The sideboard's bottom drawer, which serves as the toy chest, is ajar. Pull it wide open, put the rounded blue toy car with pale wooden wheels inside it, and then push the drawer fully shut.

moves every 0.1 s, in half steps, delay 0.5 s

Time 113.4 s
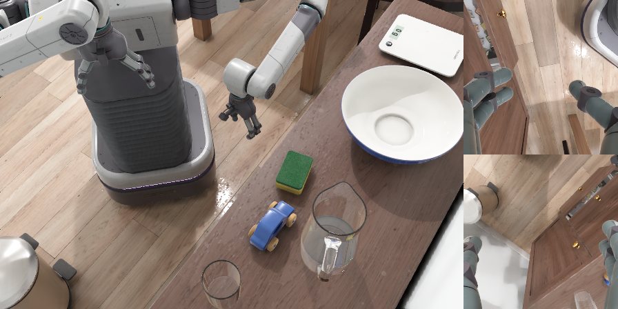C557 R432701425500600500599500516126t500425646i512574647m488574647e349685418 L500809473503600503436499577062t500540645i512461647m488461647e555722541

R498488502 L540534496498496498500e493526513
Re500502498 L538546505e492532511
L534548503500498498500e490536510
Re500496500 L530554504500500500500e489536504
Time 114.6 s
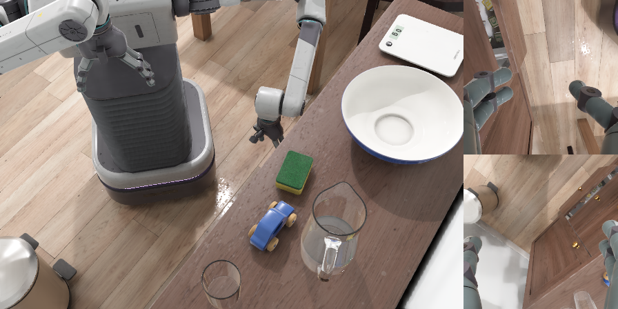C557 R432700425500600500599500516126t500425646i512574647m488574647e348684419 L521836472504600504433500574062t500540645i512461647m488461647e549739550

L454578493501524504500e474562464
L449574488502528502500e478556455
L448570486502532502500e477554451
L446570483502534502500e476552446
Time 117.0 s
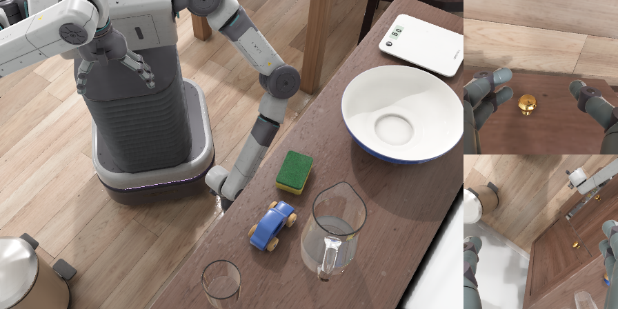C557 R432701425500600500599500516126t500425646i512574647m488574647e348684419 L494904443527596494553491584062t500540645i512461647m488461647e526780493

hold
hold
L507502497498500498500e492500488
L514506492499500494500
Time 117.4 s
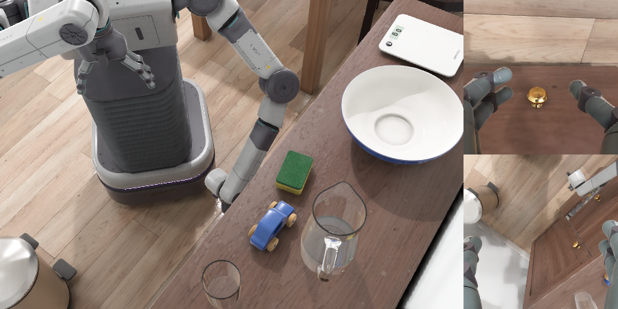C557 R432701424500600500599500516126t500425646i512574647m488574647e348684419 L496904440529595491558490581062t500540645i512461647m488461647e526779491

L522514484500502492500e479502469
L527520479500502492500e475502460
L534522474497500493500e475500460
L531520478499500496500e474500466
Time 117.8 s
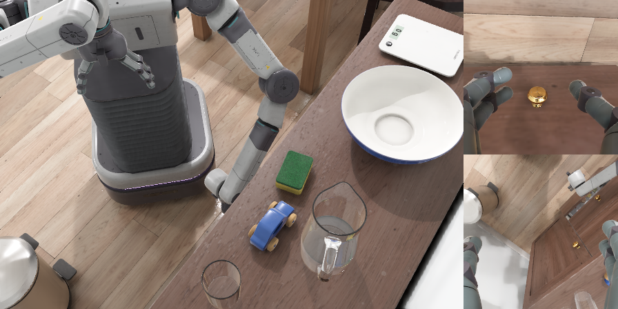C557 R432701425500600500599500516126t500425646i512574647m488574647e348683419 L496904440530595491558489581062t500540645i512461647m488461647e525779490

L528518481e476500469
L520516483e475500473
L514512489
L510506492e483502484
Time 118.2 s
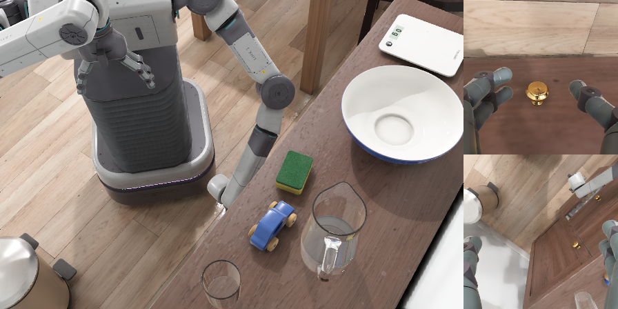C557 R432701424500600500599500516126t500425646i512574647m488574647e348684419 L502909435535593490558486580062t500540645i512461647m488461647e521779484

hold
hold
hold
hold
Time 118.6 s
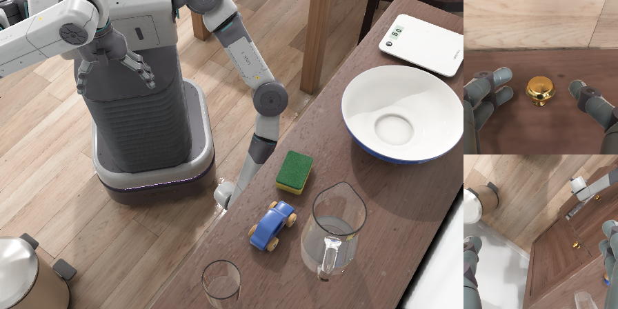C557 R432701424500600500599500516126t500425646i512574647m488574647e348684419 L507913432536593490558486580062t500540645i512461647m488461647e518779479

hold
hold
L502496502
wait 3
Lt500495500i500505500m500505500
hold
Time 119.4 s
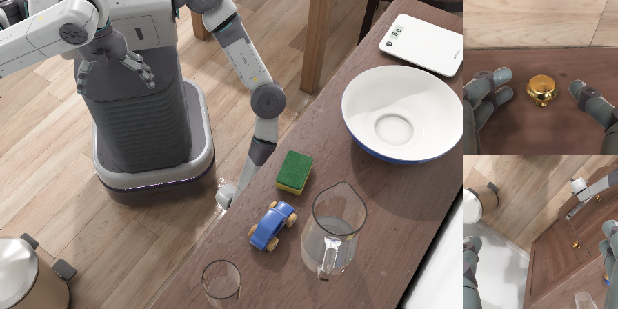C557 R432701424500600500599500516126t500425646i512574647m488574647e348684419 L508914431536593490558486580062t500540645i512461647m488461647e517778477

Lt500495500i500505500m500505500
Lt500495500i500505500m500505500
Lt500495500i500505500m500505500
Lt500495500i500506500m500506500
Lt500495500i500506500m500506500
Lt500495500i500506500m500506500
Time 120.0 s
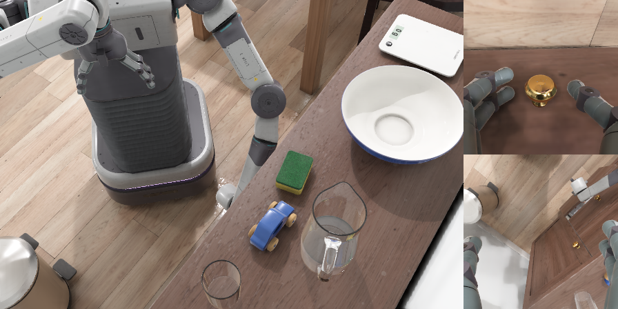C557 R432701424500600500599500516126t500425646i512574647m488574647e348684419 L508914431536593490558486580056t500537646i512464647m488464647e517778477

Lt500495500i500506500m500506500
Lt500495500i500506500m500506500
Lt500495500i500506500m500506500
Lt500495500i500506500m500506500
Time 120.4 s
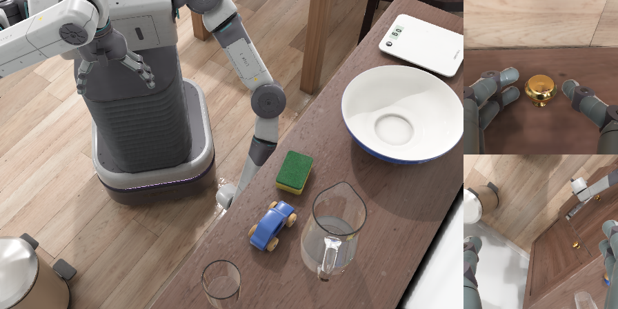C557 R432701424500600500599500516126t500425646i512574647m488574647e348684419 L508914431536593490558486580045t500532646i512469647m488469647e517778477

Lt500500499i500501500m500506500
Lt500500499m500503499
Lt500490497i500508497m500506498
Lt500481494i500515495m500511496
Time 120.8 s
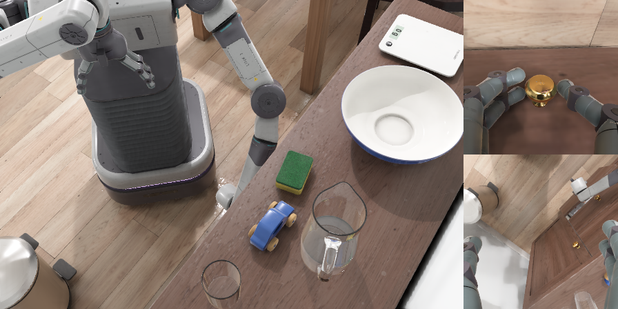C557 R432701424500600500599500516126t500425646i512574647m488574647e348684419 L508914431536593490558486580033t500526646i512476647m488476647e517778477

L498496502t500481494i500515495m500511496
Li500516495
Lt500481493i500518494m500509496
L493496503t500478491i500521492m500511495
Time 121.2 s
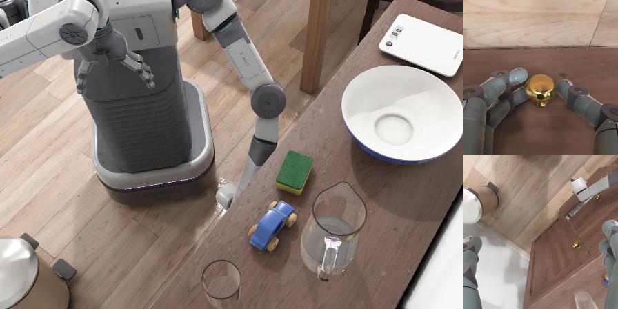C557 R432701424500600500599500516126t500425646i512574647m488574647e348684419 L508914431536593490558486580029t500525645i512478647m488481647e517778477

L491496506t500477490i500522492m500512495
L482496511e492500490
L472496517
L463496523e488498487
L458496526e485498483
L456498526e481498480
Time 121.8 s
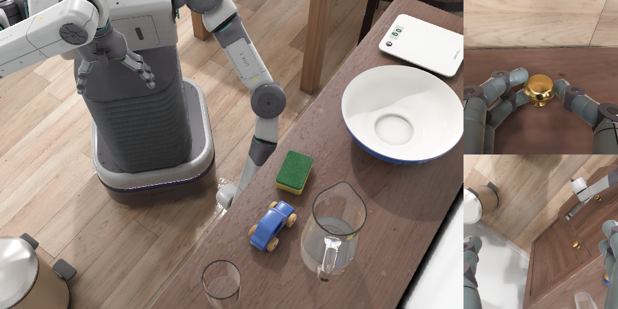C557 R432701424500600500599500516126t500425646i512574647m488574647e348684419 L508914432536593491557486581023t500522645i512478647m488485645e517779477

L453498530e481500482
L451498531
L453498532
L453498532
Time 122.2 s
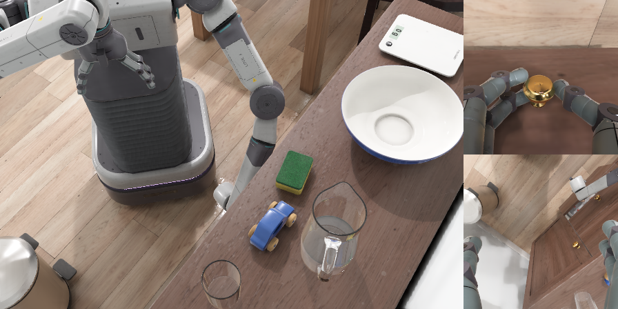C557 R432701424500600500599500516126t500425646i512574647m488574647e348684419 L505914434537592490557486581023t500521645i512478647m488485645e516778476

L453500532
L453500532
L455498532
L457498532501502504500
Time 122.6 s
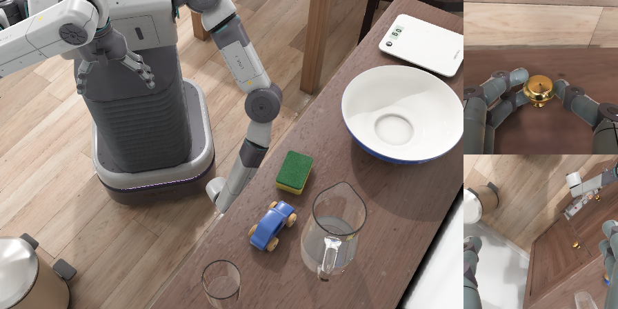C557 R432701424500600500599500516126t500425646i512574647m488574647e348683419 L498914439537592490557486581022t500521645i512479647m488485645e514777473

L455498532503500505500
L457496532
L455496534503502505500i500522491m500511496
L452496535
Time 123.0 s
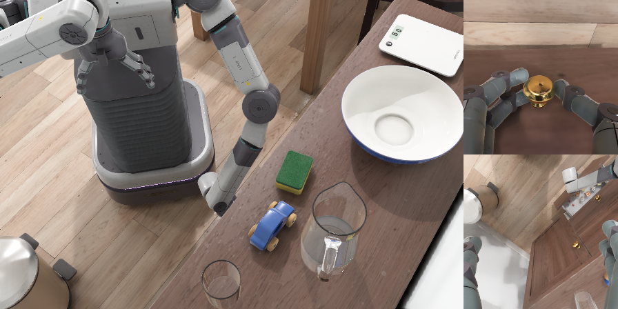C557 R432701425500600500599500516126t500425646i512574647m488574647e348683419 L492914444537592490557486581022t500521645i512479647m488485645e512778473

L453496534
L455498532502500502500
L460500527503500505500
L467500524
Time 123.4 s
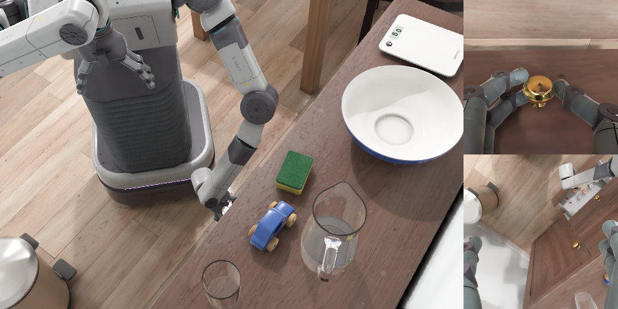C557 R432701424500600500599500516126t500425646i512574647m488574647e348684419 L485914449536593491557486581022t500521645i512479647m488485645e511779473

L469500521m500510497
L475500515
hold
L488498508
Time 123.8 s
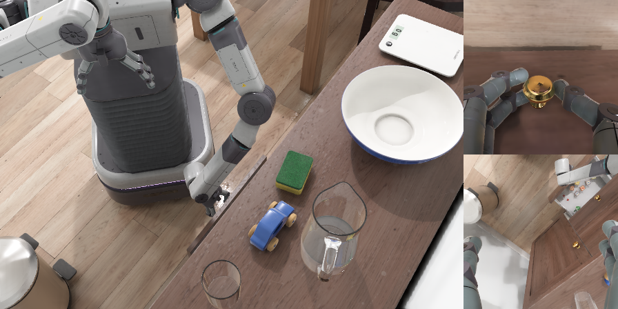C557 R432701425500600500599500516126t500425646i512574647m488574647e348683419 L477914454534594492557486581022t500521645i512479647m488485645e509781474

hold
hold
L481498513502502502500
L473498521
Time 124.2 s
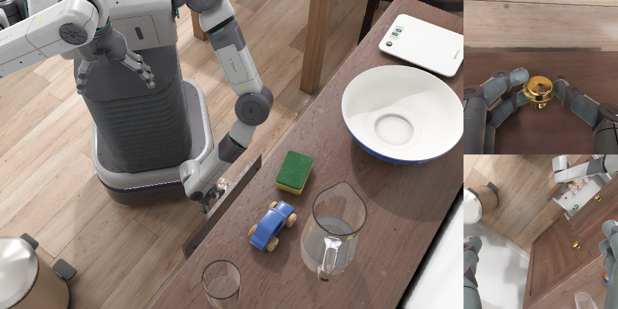C557 R432701425500600500599500516126t500425646i512574647m488574647e348683419 L473914457533594493557486581021t500521645i512479647m488486645e507782474

L464498528503502505500
L466496528
L476496518
hold
hold
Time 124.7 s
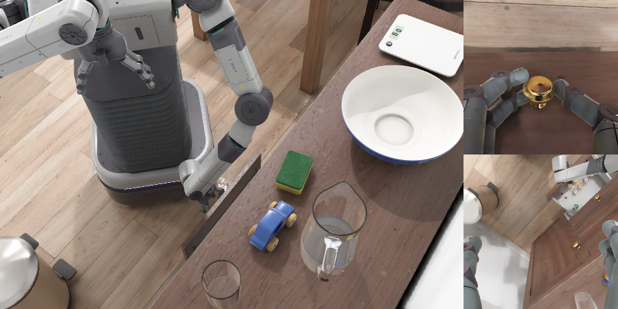C557 R432701424500600500599500516126t500425646i512574647m488574647e348683419 L472914458533594493557486581021t500521645i512479647m488486645e507782475

L483496513
L474496519502500502500
L467496524
L467496522
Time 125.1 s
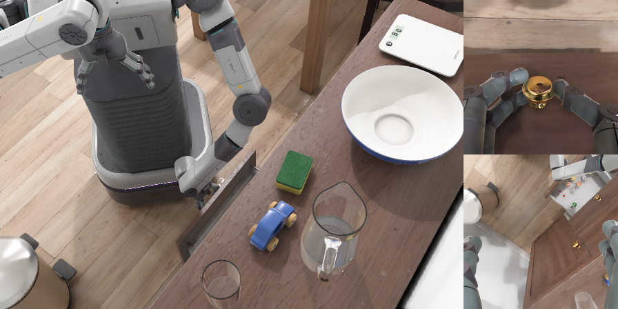C557 R432701424500600500599500516126t500425646i512574647m488574647e348684419 L468914461532595494557486581021t500521644i512479647m488486645e506783475

L477496516502502502500
hold
Lt500479491i500523490m500509497
hold
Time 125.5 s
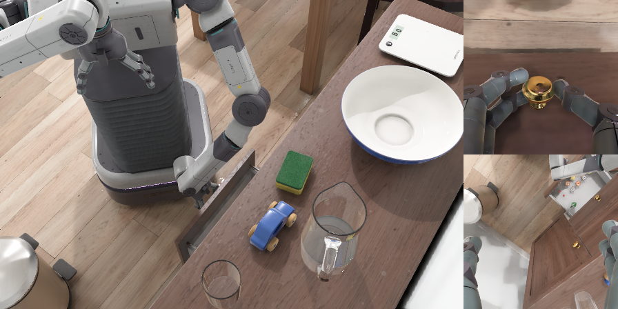C557 R432701424500600500599500516126t500425646i512574647m488574647e348683419 L467914462532595494557486581021t500521644i512479647m488486645e505784475

L488496508
L481496513
L474496517501502504500
L469496522
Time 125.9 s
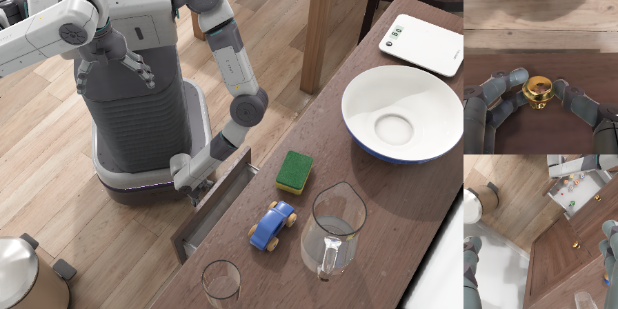C557 R432701425500600500599500516126t500425646i512574647m488574647e348683419 L464914464531595495557486581021t500521644i512479647m488486645e504784475

L471496521
L479496514
L486496509
hold
hold
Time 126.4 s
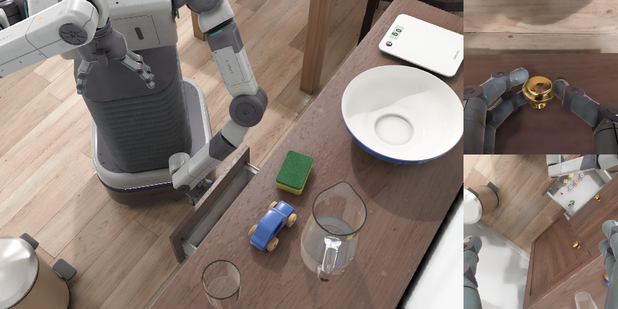C557 R432701424500600500599500516126t500425646i512574647m488574647e348683419 L461914466530595495557486581021t500521644i512479647m488486645e503785476

L484496511502500502500
L477496514
L470496519504502503500
L472498517
L477498512
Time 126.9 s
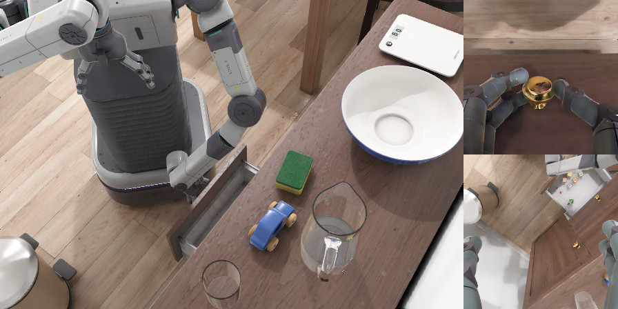C557 R432701424500600500599500516126t500425646i512574647m488574647e348683419 L460914467530595495557486581021t500521644i512479647m488486645e502785476

Lm500507497
hold
hold
L484496509503500507500
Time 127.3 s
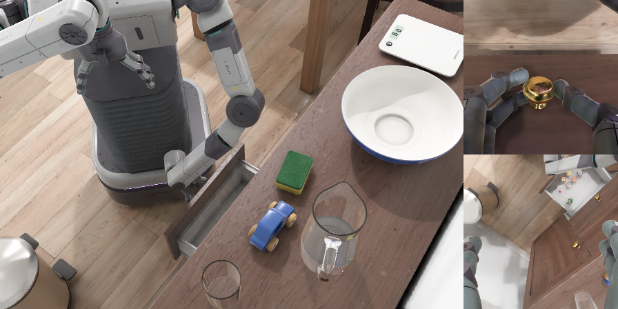C557 R432701424500600500599500516126t500425646i512574647m488574647e348683419 L457914469530595496557485581021t500521645i512479646m488486645e501786476

L477496514505500507500
L473494515505502507500
L470494519504502509500i500519494m500512495
hold
hold
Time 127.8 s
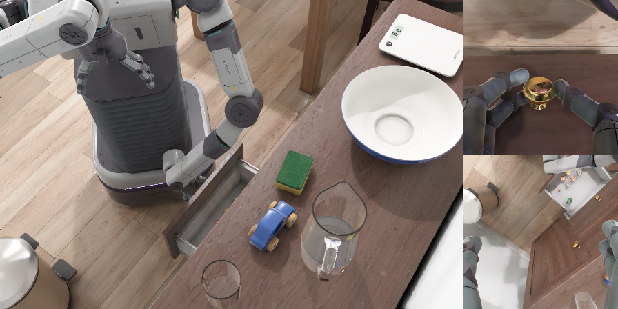C557 R432701424500600500599500516126t500425646i512574647m488574647e348683419 L456914469530595496557486581021t500521645i512480646m488486645e500787476

L482494509504502503500t500484494i500514496m500509497
L493492503502504500500t500494498i500505498m500503499
L496492501t500501500i500499500m500499500
Lt500501500m500498500
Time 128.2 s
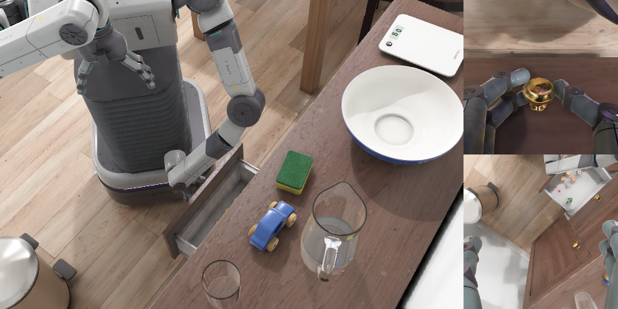C557 R432701424500600500599500516126t500425646i512574647m488574647e348683419 L456915469526596498557486581020t500521644i512480646m488486645e501786476

L493494503t500501500i500499500m500498500
L493492503t500501499i500499499m500497500
L491482502502500502500t500505499i500495499m500491500
L491466504501500504500t500513500i500488499m500481501
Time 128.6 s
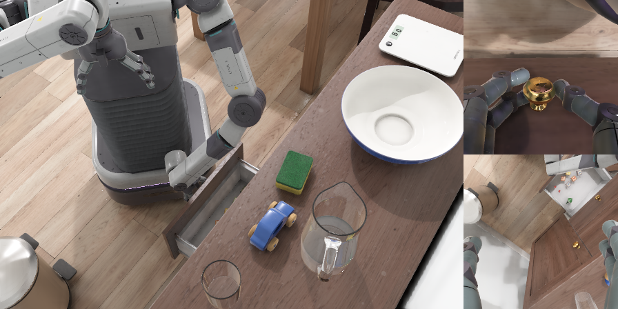C557 R432701424500600500599500516126t500425646i512574647m488574647e348684419 L456914469526597498557486581022t500522645i512479647m488486645e502786476

L489446506501500504500t500518500i500481499m500475500
L495432507503500505500t500513501i500486500m500476500
L493426503503500507500i500492500m500489500
L494426501503500507500m500498501
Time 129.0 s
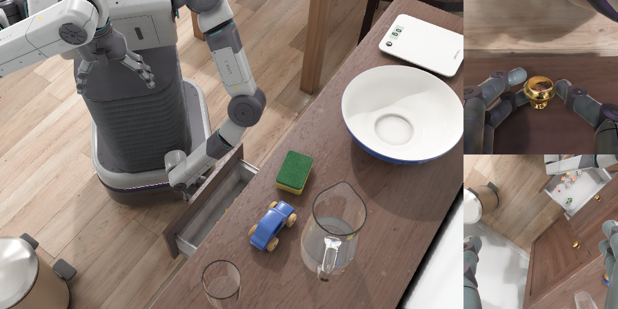C557 R432701425500600500599500516126t500425646i512574647m488574647e348683419 L456914469526597498558486581027t500524645i512476647m488484645e502786476

L493424503502498509500
L497424506500496508500
L501436506501496506500
L502446502501496506500
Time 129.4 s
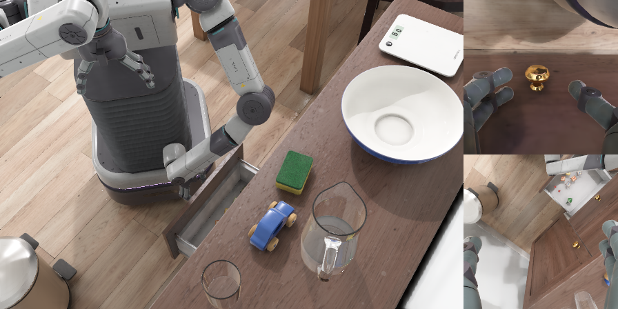C557 R432701425500600500599500516126t500425646i512574647m488574647e348683419 L454902470522597500558487581063t500540645i512460646m488459646e509781474

L502462500501496504500
L502474500501496504500
L502486500
hold
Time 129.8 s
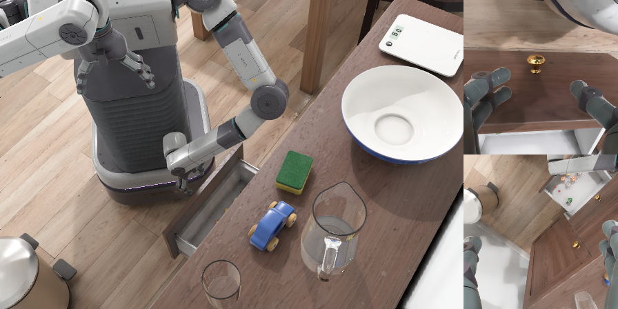C557 R432701424500600500599500516126t500425646i512574647m488574647e348683419 L453887471516599501557490581064t500541645i512460646m488460647e519774473

hold
hold
hold
hold
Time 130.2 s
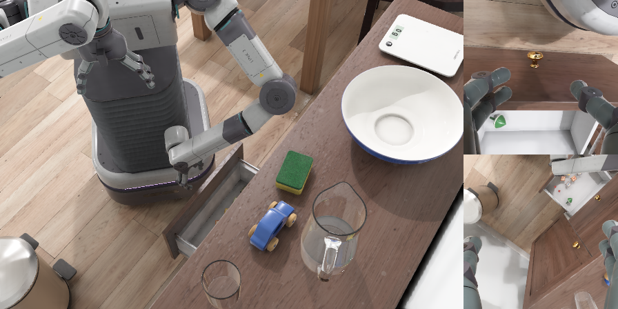C557 R432701424500600500599500516126t500425646i512574647m488574647e348683419 L453880471512599502555492583064t500541645i512460646m488460647e524769474

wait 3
L496496499500498500500
L492494498500496502500e501504506
L490488498502492502500
L486482497504488503500e504506511
L483478495503486505500
L481476494503484507500e507508518
L480470490503480507500e510508522
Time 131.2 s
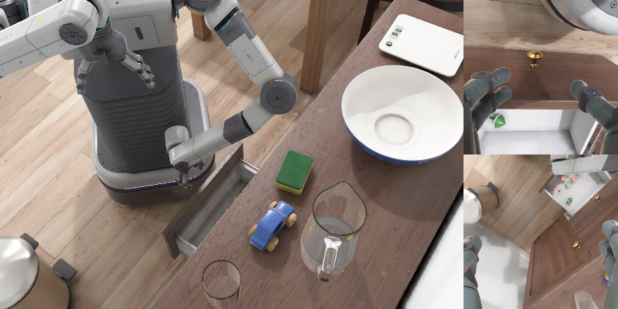C557 R432701424500600500599500516126t500425646i512574647m488574647e348683419 L453879471512599502555491583064t500541645i512460646m488460647e525769474

L480466490505476507500e510510524
L480460486505474507500e510508524
L483456482507472507500e513508529
L486452479506470509500e513506529
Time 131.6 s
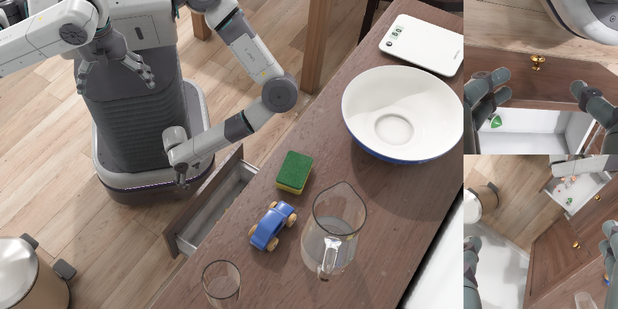C557 R432701424500600500599500516126t500425646i512574647m488574647e348684419 L451877470509599505548491587064t500541645i512460646m488460647e526770476

L490448476506468509500e514504531
L497444473506466509500e515504536
L506440471506466509500e517504538
L514436468507466507500e519502540
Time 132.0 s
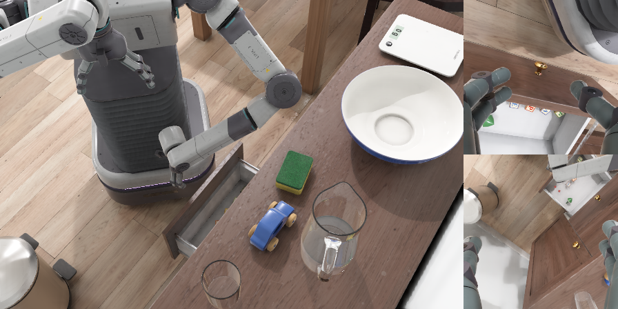C557 R432701424500600500599500516126t500425646i512574647m488574647e348684419 L446870467503600509533491594064t500541645i512460646m488460647e528772481

L521432467507464507500e519498540
L529430467507462507500e518496542
L537428468507464507500e520494543
L544426472505466505500e520490543
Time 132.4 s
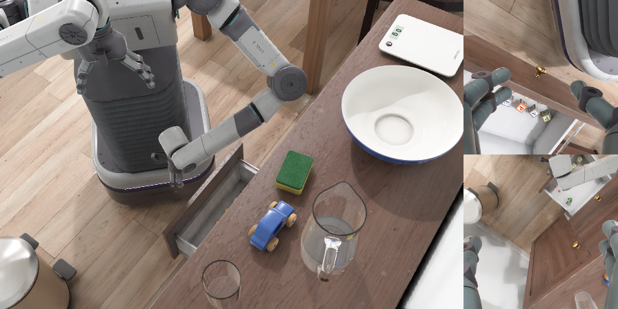C557 R432701424500600500599500516126t500425646i512574647m488574647e348683419 L444859462493599514511487599064t500541645i512460646m488460647e531772488

L552424474505466505500e520488543
L558420477505466505500e520486545
L563420482504468503500e520484543
L566414486504470501500e521478541
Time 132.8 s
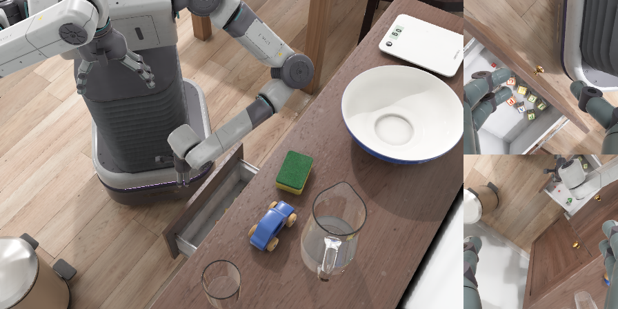C557 R432701425500600500599500516126t500425646i512574647m488574647e348683419 L449845455483597515485482597064t500541645i512460646m488460647e536772498

L565416492502472498500e519476536
L566414497502474498500e517474536
L565416502502476498500e517474536
L564414506501478496500e518472532
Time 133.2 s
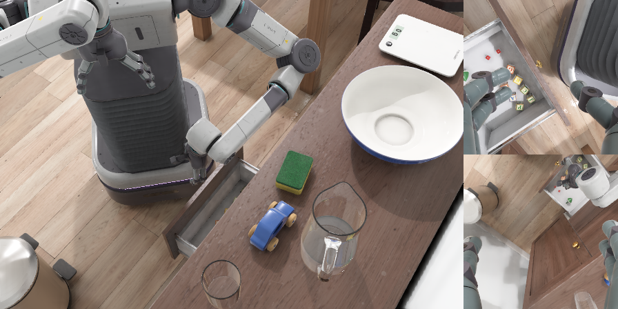C557 R432701425500600500599500516126t500425646i512574647m488574647e348684419 L460829449475596514462477590064t500541645i512460646m488460647e541769508

L557416513499482494500e515470527
L552414516500484492500e515468525
L547416519500486492500e514466521
L540422522500488492500
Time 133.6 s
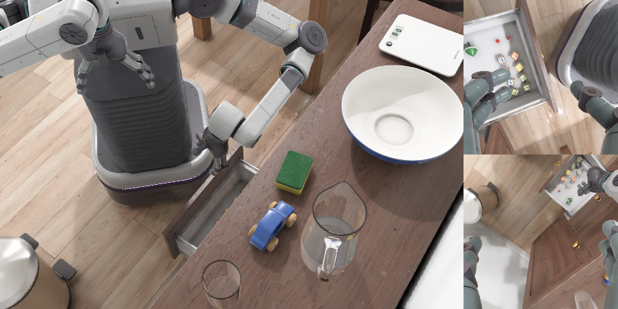C557 R432701425500600500599500516126t500425646i512574647m488574647e348684419 L474811447472596510444476579064t500541645i512460646m488460647e546762517

L534424525500488492500
L529426528500490490500e514462513
L523430529500494490500e515458509
L519436528498496487500e515456507
